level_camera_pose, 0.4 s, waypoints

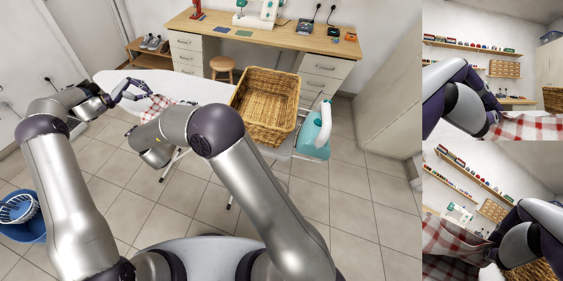R -73 475 506, 30 63 72, 32 -78 54, 0, tips 16 42 137, 23 56 138, 6 54 138, -12 53 134. L -267 466 620, 88 42 21, -15 68 -72, 0, tips 12 -40 135, 22 -49 136, 5 -53 138, -12 -52 134. Camera 1436, 0 79 61, 100 0 0
R482619376530563572532422554000t500500500i500500500m500500500r500500500 L433617405588542521485568428000t500500500i500500500m500500500r500500500

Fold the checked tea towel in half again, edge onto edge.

R479622372533555577527417548001t506543477i498473486m500488493 L430620400589541520479576438000t508466483i498520489m500513493
